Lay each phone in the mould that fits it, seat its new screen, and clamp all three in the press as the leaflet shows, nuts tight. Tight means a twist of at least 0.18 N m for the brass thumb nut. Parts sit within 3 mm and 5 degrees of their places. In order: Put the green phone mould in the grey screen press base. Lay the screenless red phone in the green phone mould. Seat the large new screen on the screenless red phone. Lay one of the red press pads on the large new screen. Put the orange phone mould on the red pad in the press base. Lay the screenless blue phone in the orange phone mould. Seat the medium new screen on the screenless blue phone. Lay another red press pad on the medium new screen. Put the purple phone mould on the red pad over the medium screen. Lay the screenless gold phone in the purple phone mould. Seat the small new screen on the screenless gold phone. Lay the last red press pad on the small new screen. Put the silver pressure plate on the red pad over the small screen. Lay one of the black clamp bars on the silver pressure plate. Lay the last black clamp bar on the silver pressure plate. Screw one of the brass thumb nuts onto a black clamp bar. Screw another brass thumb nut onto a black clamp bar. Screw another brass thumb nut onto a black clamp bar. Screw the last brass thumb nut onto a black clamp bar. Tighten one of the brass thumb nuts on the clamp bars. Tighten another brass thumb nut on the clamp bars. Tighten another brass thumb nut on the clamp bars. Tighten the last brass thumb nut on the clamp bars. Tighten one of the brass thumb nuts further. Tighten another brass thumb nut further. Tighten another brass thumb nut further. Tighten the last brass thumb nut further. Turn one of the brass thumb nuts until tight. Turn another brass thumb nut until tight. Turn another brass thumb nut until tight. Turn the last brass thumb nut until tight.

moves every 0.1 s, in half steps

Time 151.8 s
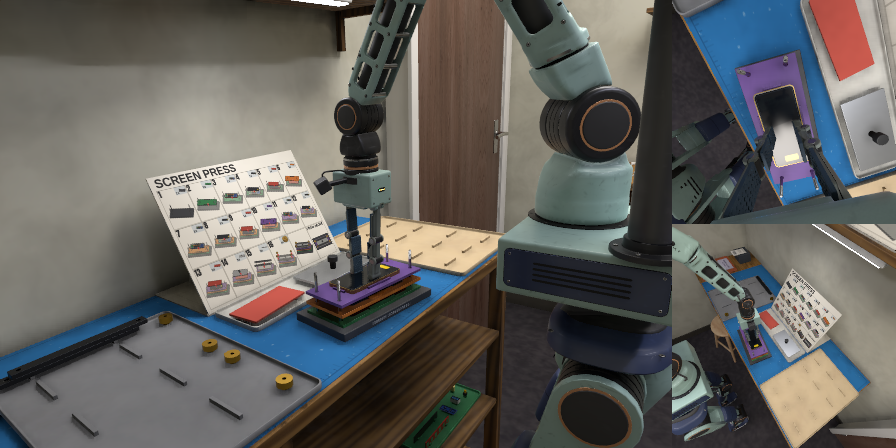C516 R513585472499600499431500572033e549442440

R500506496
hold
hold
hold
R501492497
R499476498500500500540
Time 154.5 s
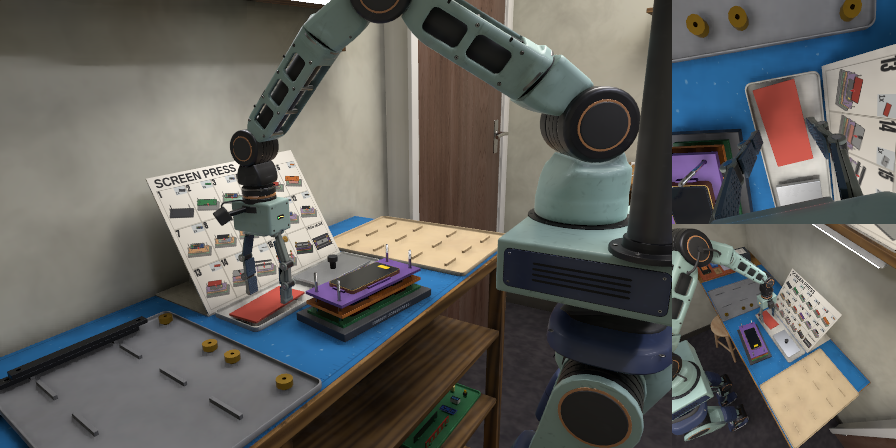C516 R464596475499600499417500556078e521468442

R498508501499498498500
R496514502
R496518502
R498516501
R500510500
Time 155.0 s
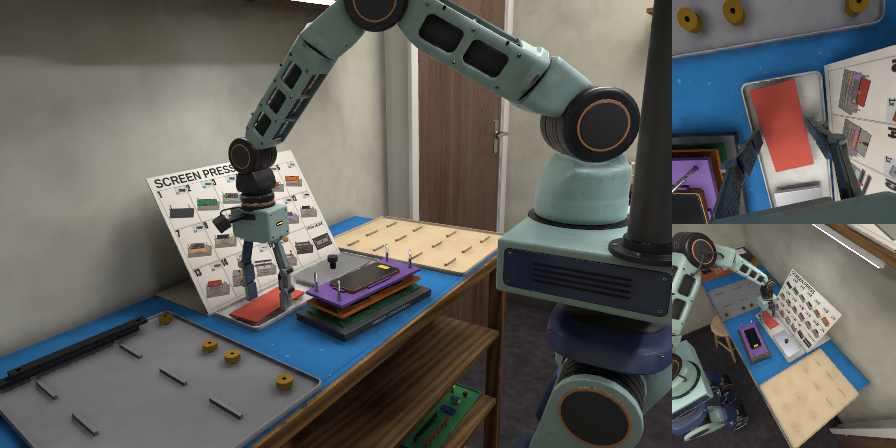C516 R464600476500600498416501555078e519470443

hold
hold
R500500500500500500485
hold
hold
hold
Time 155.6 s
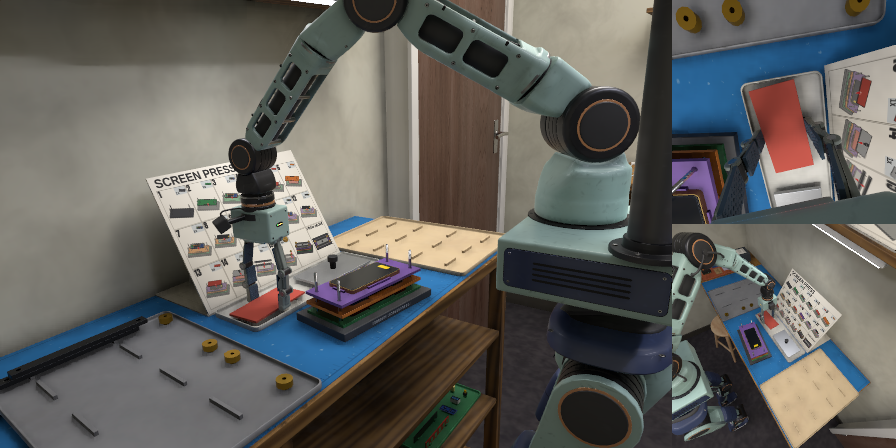C516 R464600476500600498416501555069e519471443

hold
hold
R500500500500500500490
hold
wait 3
R500490500
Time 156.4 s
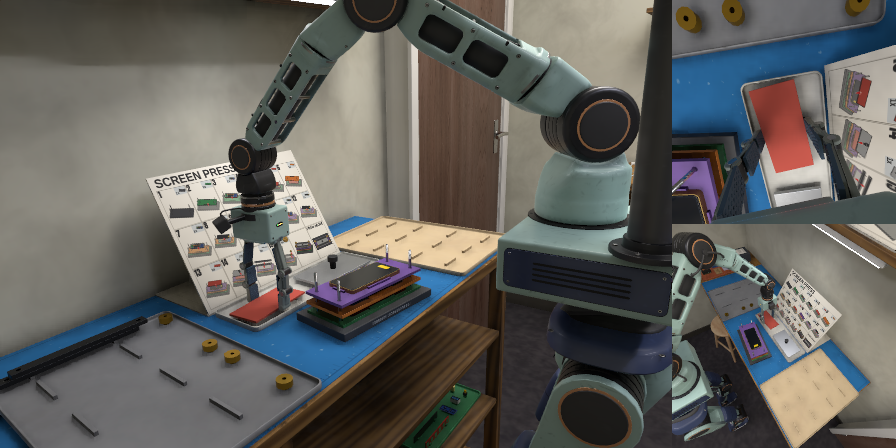C516 R464600476500600498416501555069e519471443

R503474501
R502450499500502500500
R502430499500506500500
R513414500500508500500
R531410500500510500500
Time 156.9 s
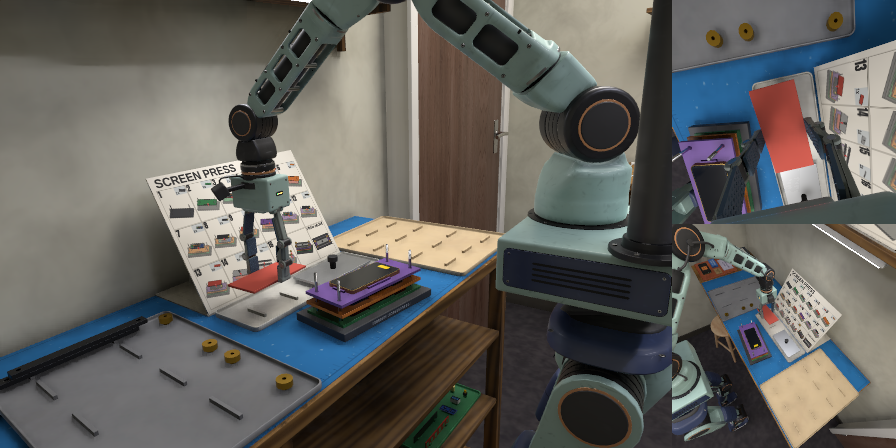C516 R466583476499600499419500559069e526462441

R556420496499512498500
R575438494499512498500
R587460495499510498500
R593480494499510498500
R597494492501510497500
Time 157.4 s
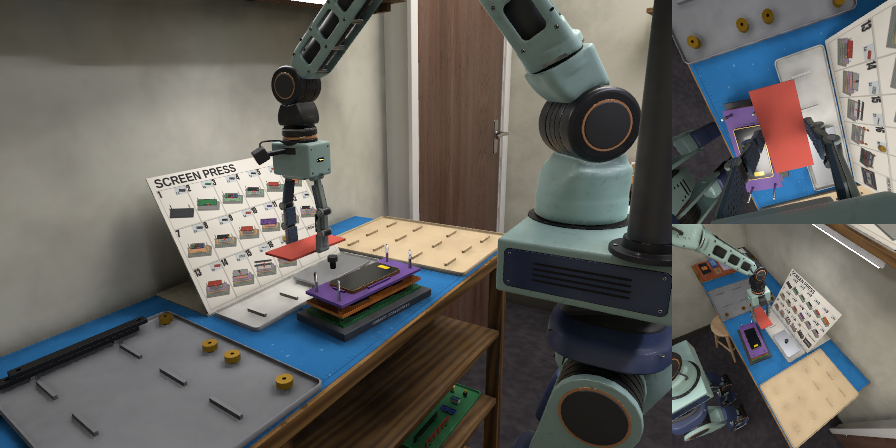C516 R488571474498600498426500567069e543445438

R599500488501508497500
R599506488499508498500
R595516493499510498500
R570536496
R544552498
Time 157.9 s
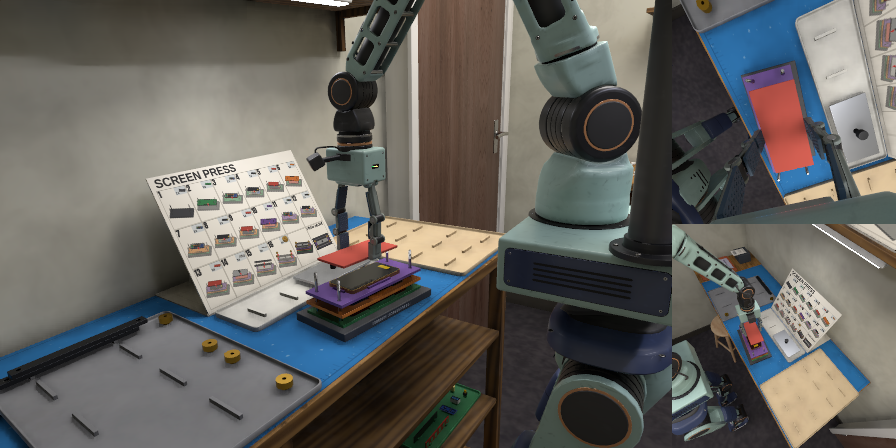C516 R511576472498600498430500572069e556438438

R520546499
R506528499
R502514499
R499510498
hold
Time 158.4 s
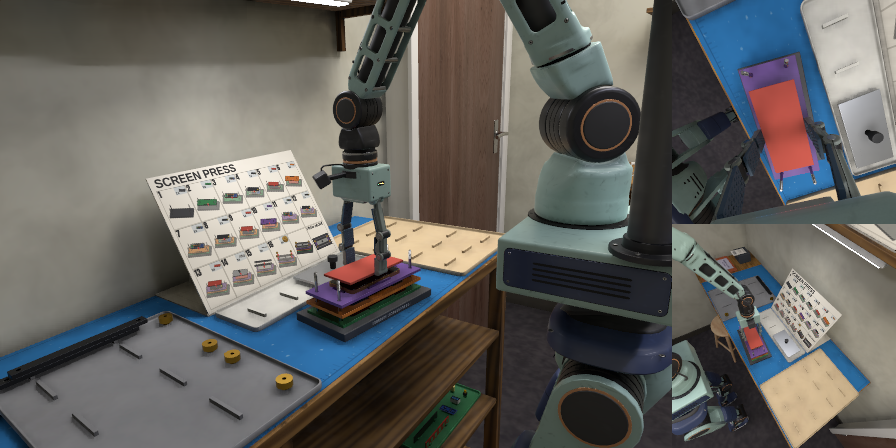C516 R512582471499600499430500571069e551440439

hold
hold
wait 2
R503504501500502500500
R504510500
R502512499
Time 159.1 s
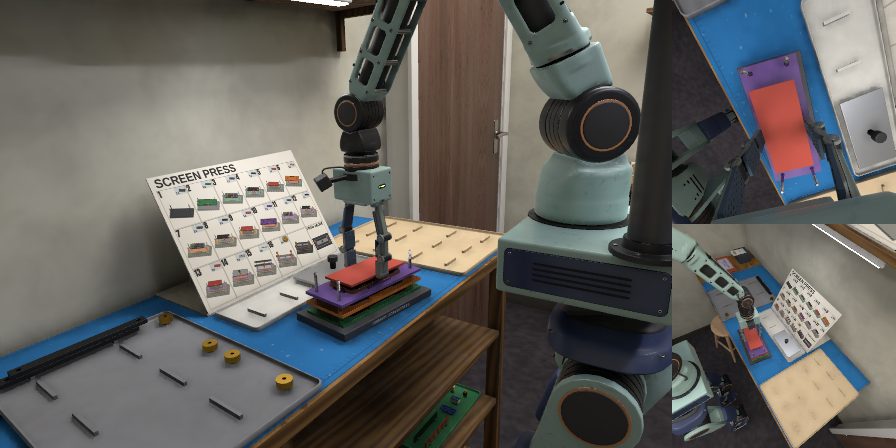C516 R513583471499600498431500572069e551441440

R500510500
R498506501
hold
hold
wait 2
R500500500500502500514
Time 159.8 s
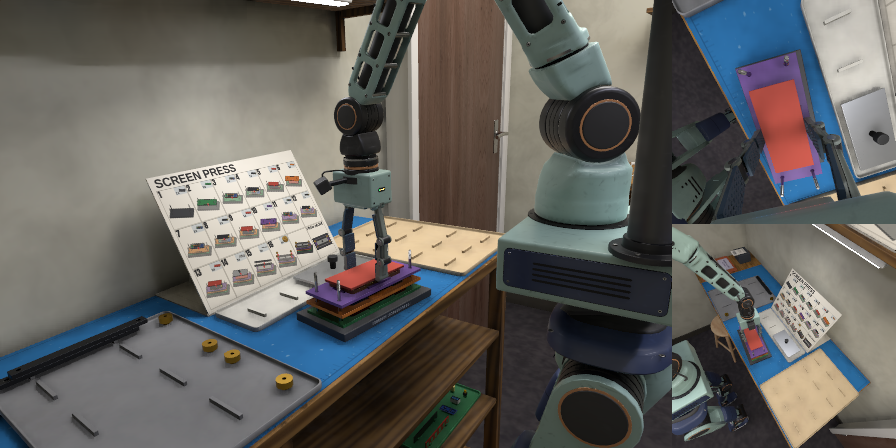C516 R513585471499600499431500572069e549441440

R500500500500502500509
hold
hold
hold
hold
R500490500
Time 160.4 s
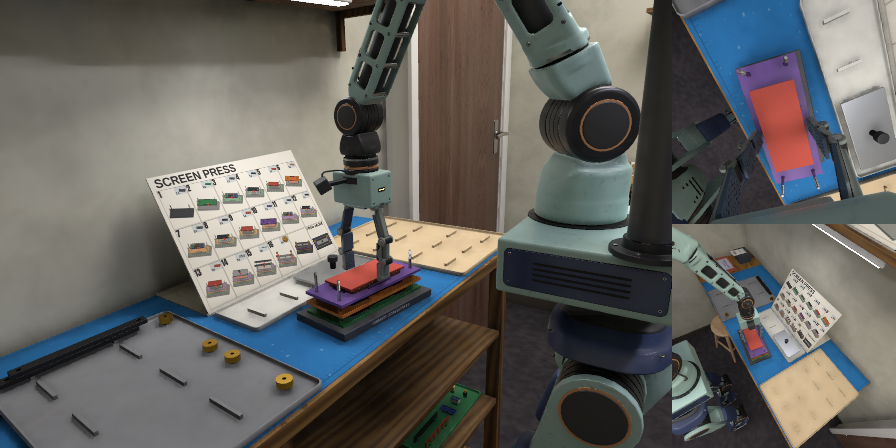C516 R513585471499600498431500573078e549441440

R501476502500498500462
R497454508
R494440519500496500500
R482444545500494500500
R471460572500494500500
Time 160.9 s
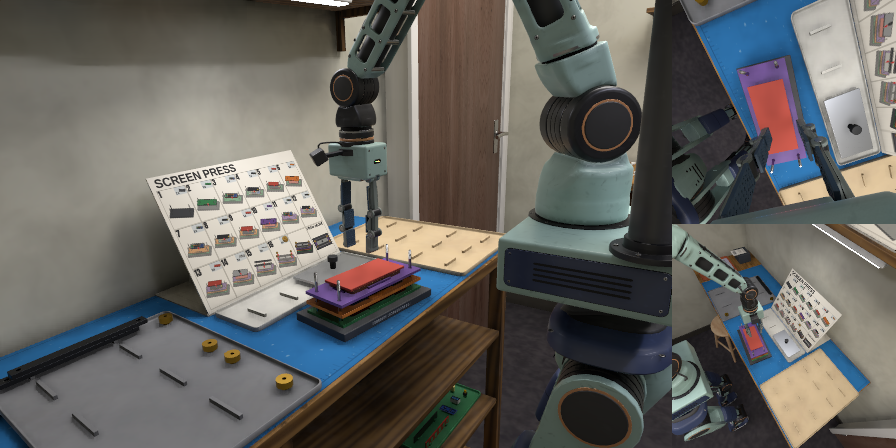C516 R510572478498600499429500570040e557438440

R468482592500494500500
R468498597500494500500
R467502595502494499500
R467504595502494499500
R466510593500492500500
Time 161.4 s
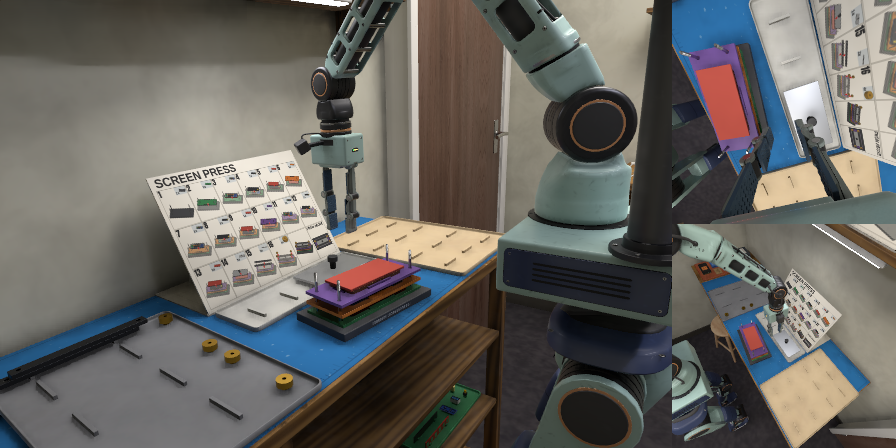C516 R501571504500600498425501566040e546445451

R469520589501492502500
R475538571501494502500
R482548549501496502500
R489540523
R496524506503498501500
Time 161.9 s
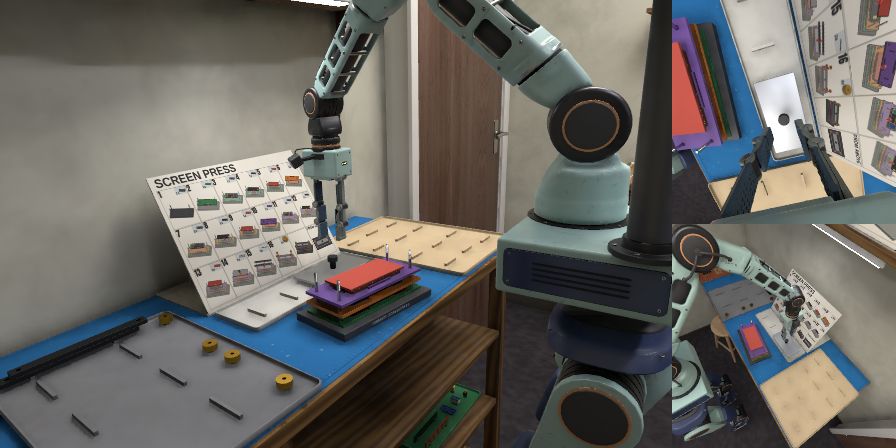C516 R496580518500600497422501562040e536456462

R498512496
R498508496
hold
R499502498
hold
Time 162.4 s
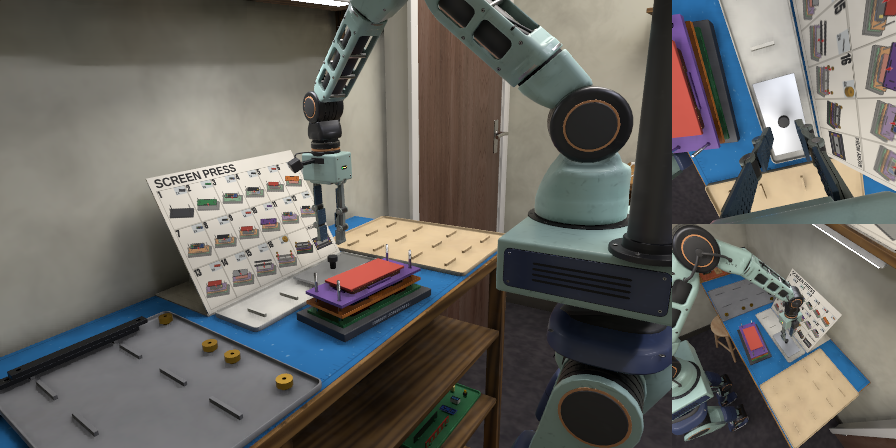C516 R496582518499600499421500562040e536456462

hold
hold
R500510500
R499522498
R499532498
R502534499
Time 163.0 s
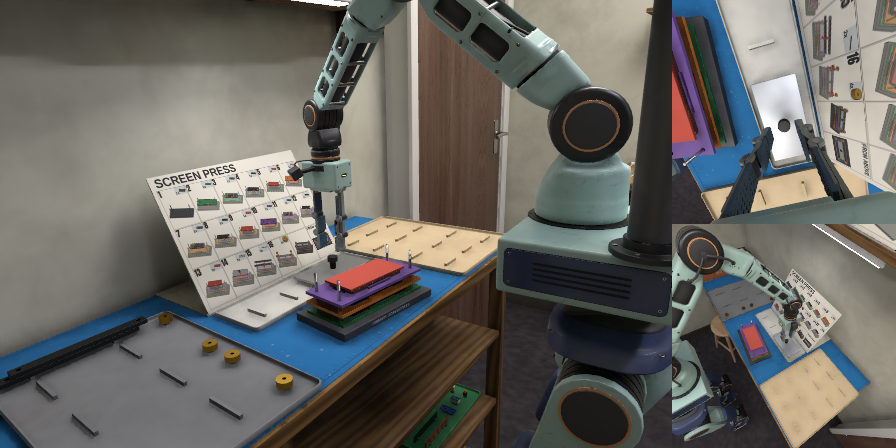C516 R496586517499600498421500562040e534458463

R502534499501502502500
R500534500
R498526501
R500518500
R500508500
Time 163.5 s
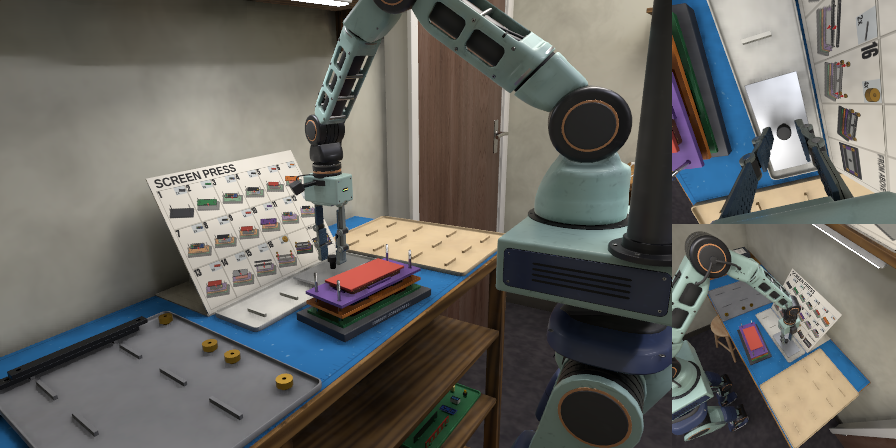C516 R496594517499600499422500562040e531462466

hold
hold
R500500500500500500460
hold
hold
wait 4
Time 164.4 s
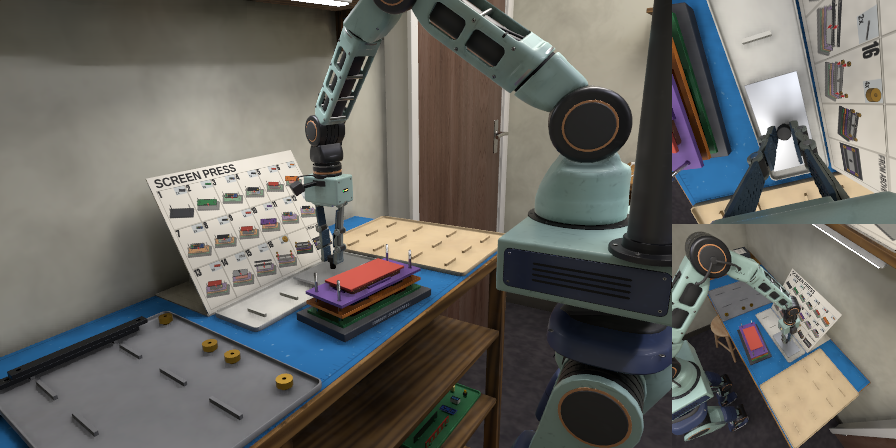C516 R496594517499600499422500562024e531462466

hold
hold
hold
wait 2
R500486500
R500470500
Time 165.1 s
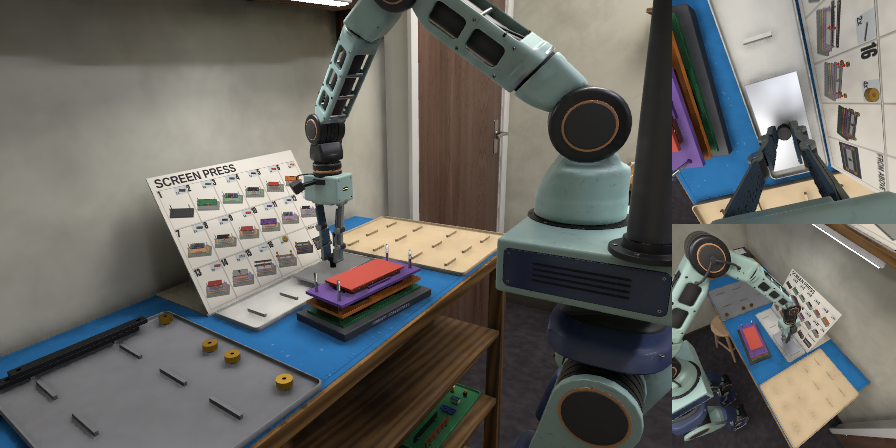C516 R496593517499600499422500562023e532462465

R498440501500502500500
R498416501500504500500
R502398499500504500500
R505398488499506498500
R518420460499506498500
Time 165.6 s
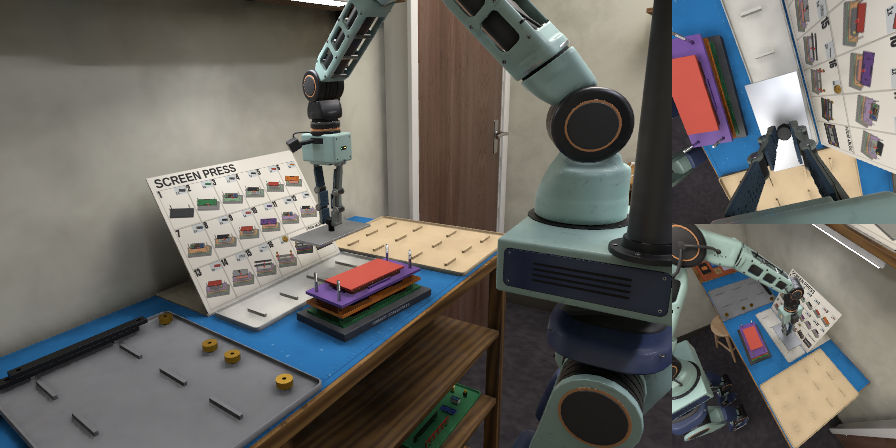C516 R496572516499600499424500565023e540451459

R529448428500506500500
R537476405500506500500
R541492394499506498500
R542500392499506498500
R539500395497506499500
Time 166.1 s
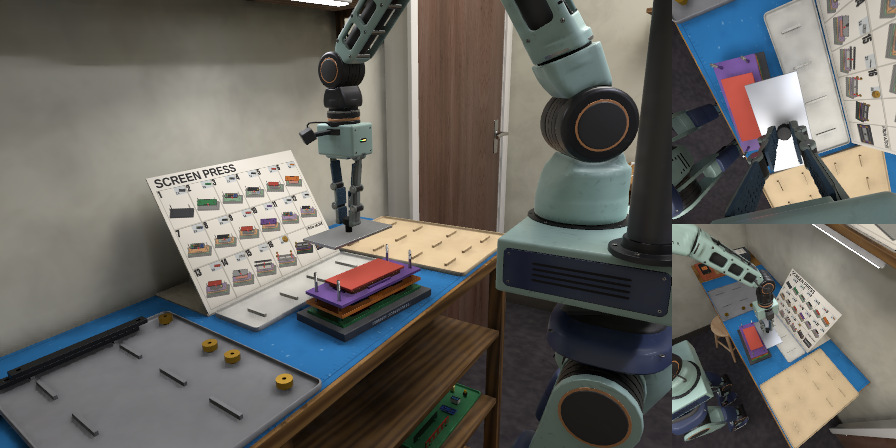C516 R507565489498600500428499570023e555439444

R537500401497504499500
R534506411497504499500
R523528439
R512550467499502498500
R504548487
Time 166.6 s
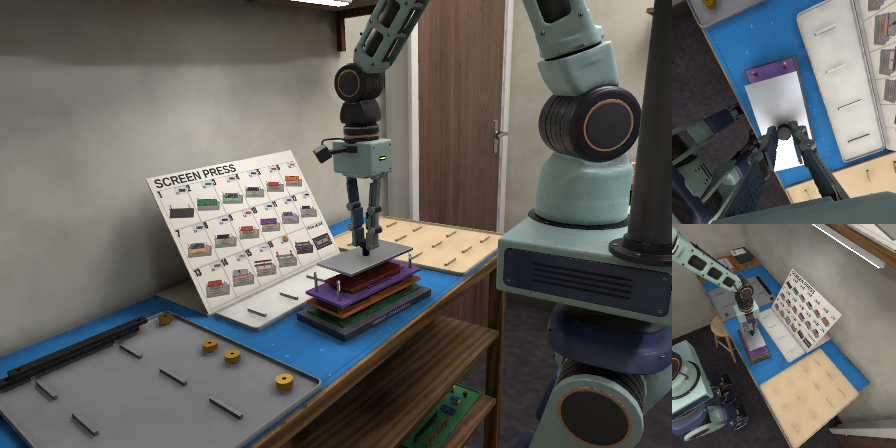C516 R513573472499600499430500572023e561436438

R500530496
R500514500
R498508501
hold
R499500498
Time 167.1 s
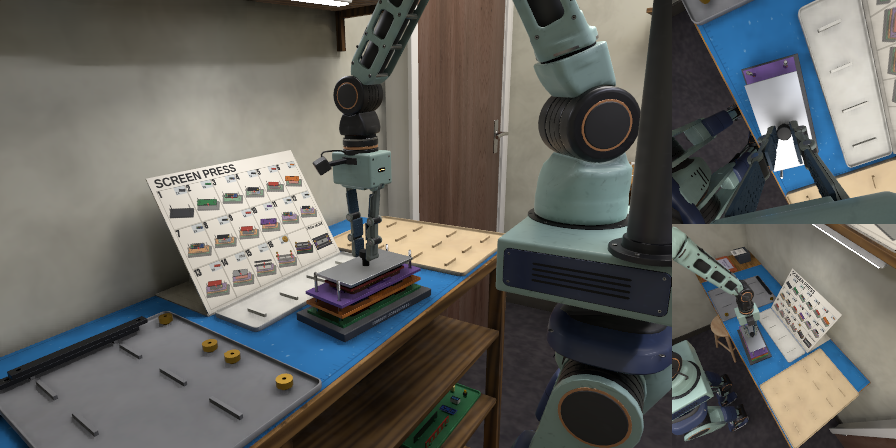C516 R513576472499600499430500572023e557438439

hold
hold
hold
R499504498
R496510497500502500500
R496512497
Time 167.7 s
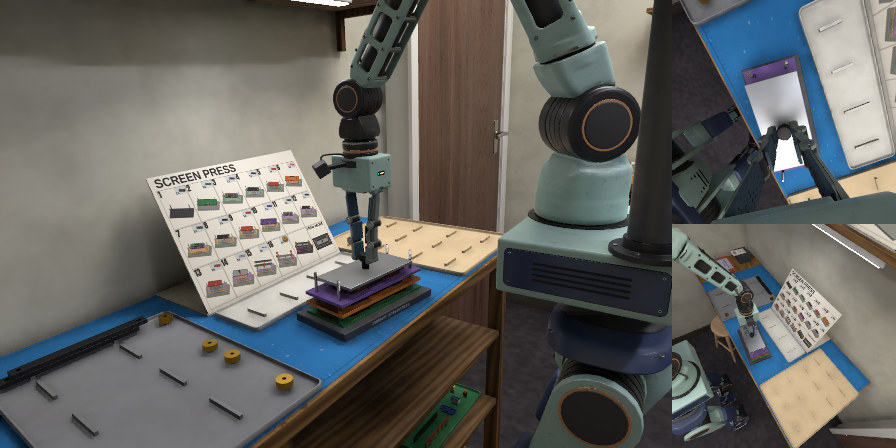C516 R513578471499600499431500572023e556438439

R497510499
R500506500
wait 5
R502502499
R502500499
hold
hold
R500502500
R500504500
hold
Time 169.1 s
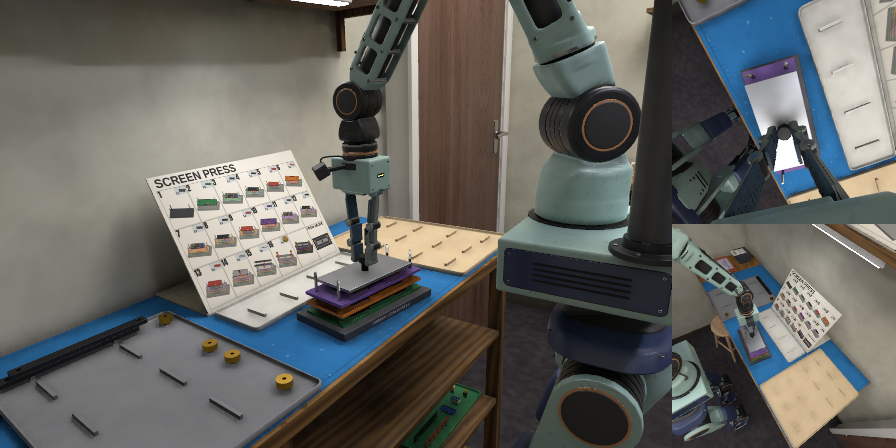C516 R512578471499600499431500572023e555439439

R500506500500500500515
R500506500500500500513
hold
hold
hold
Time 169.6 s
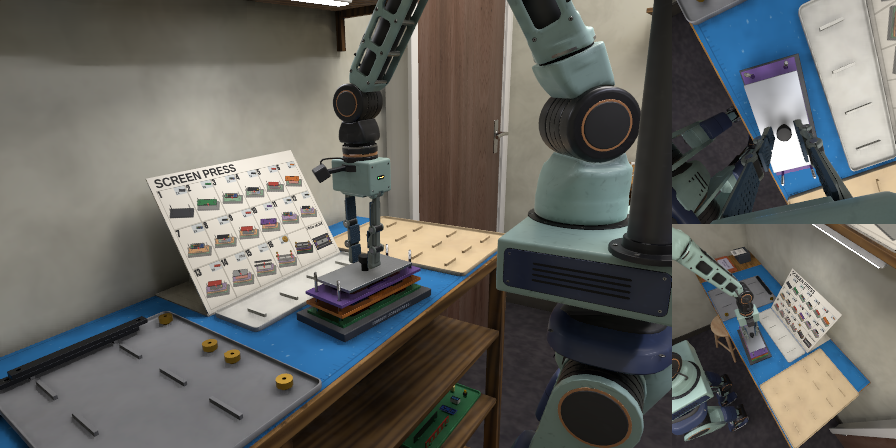C516 R513579471499600499431500572036e554439439

hold
R500488500
R500474500500500500494
R498456501
R490444503500498500500
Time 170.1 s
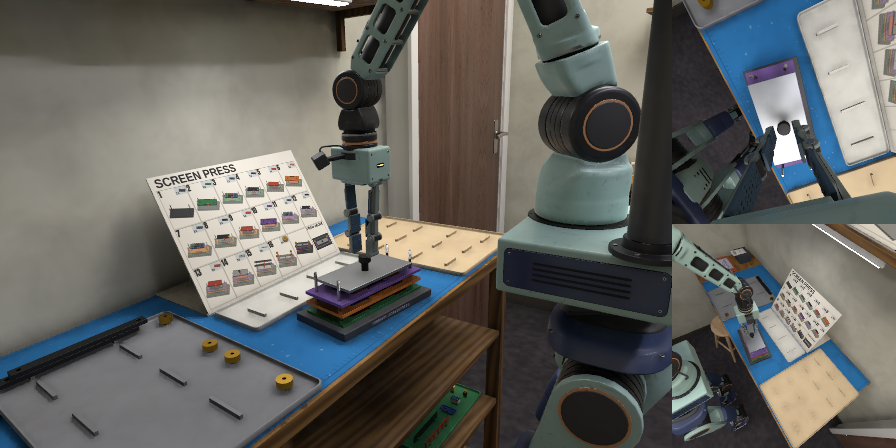C516 R512572471499600499431500572030e559437438

R465454511
R440474519500498500500
R418492523499496498500
R408496526
R412500522500498500500e435536499
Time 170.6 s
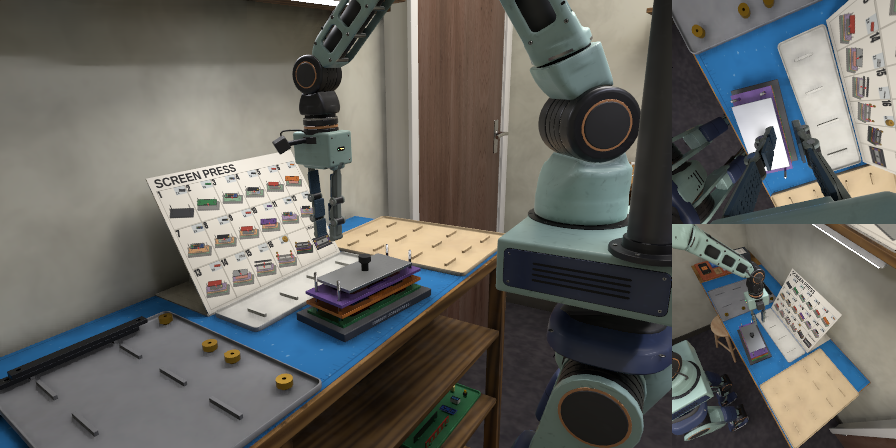C516 R493567477499600499429501571030e551440439

R421500517501498502500
R445502512
R466502508
R484502504
R496500500
